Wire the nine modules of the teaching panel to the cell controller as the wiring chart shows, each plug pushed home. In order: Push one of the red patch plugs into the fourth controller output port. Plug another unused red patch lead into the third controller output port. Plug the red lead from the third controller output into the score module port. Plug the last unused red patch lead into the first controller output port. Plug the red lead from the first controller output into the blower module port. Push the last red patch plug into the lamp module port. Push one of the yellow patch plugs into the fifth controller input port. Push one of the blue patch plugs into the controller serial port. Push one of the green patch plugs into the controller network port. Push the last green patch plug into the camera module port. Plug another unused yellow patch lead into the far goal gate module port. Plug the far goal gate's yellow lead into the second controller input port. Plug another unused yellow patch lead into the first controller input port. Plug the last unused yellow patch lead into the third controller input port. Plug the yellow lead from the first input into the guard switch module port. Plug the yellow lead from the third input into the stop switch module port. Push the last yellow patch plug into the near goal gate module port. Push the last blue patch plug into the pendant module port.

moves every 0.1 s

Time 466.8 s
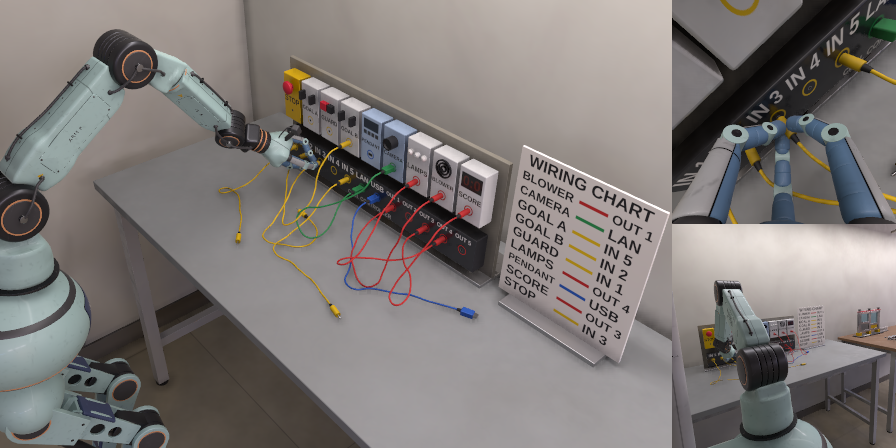C536 R485738651577556530474571435004t500494644i512505645m489504645e394640590

R502500501t500497501i495499498m505499498
R501500500i495499499m505500499
Rt500496501i497500499m503501499
R501501500501500499500t500493502i501502500m499503500
R500502498503498495500t500492502i503503500m496504500
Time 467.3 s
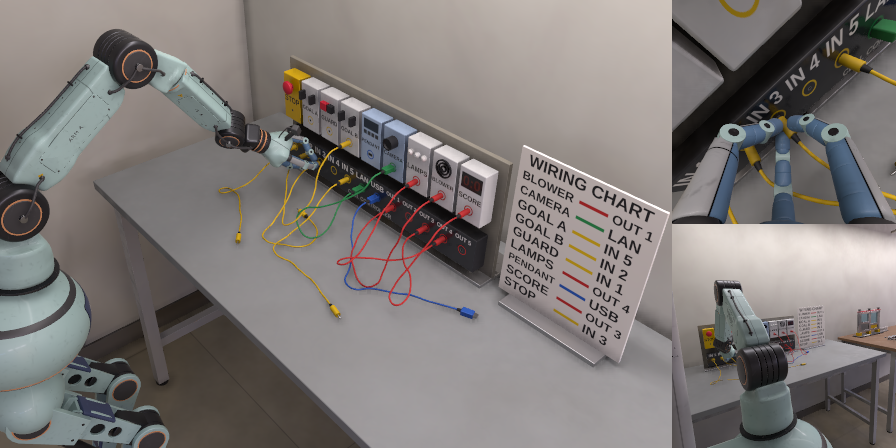C536 R485738650577555531474572435009t500489645i513506646m488505646e394640590

R499504496506495492500t500492501i505504500m495505500
R498505495508494491500t500491501i508507501m491507501
R497504495509494490500i506505500m492507500
R496504496509493489500t500496500i504502500m493506500
R496504496509493490500i501500500m495504500
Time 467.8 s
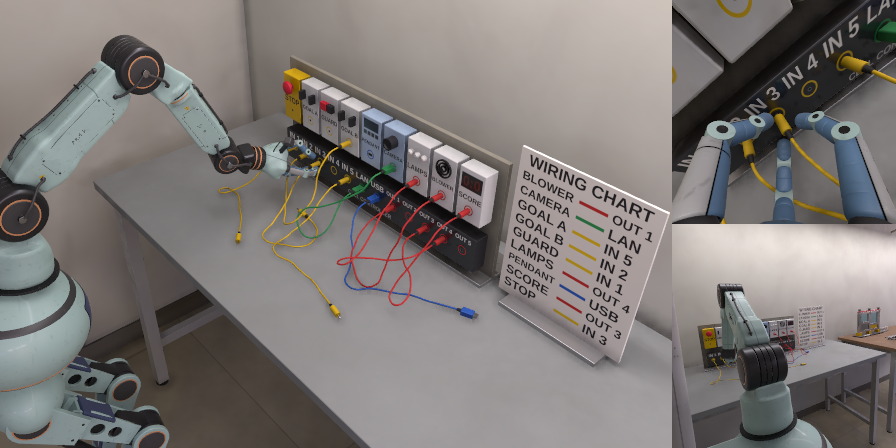C536 R483739649581536546494583444031t500477647i520512646m479513646e398643589

R497505495509493490500
R497504496508494490500m499501501
R498502498505496494500m500500501
R499501499m501499501
Rm502499500
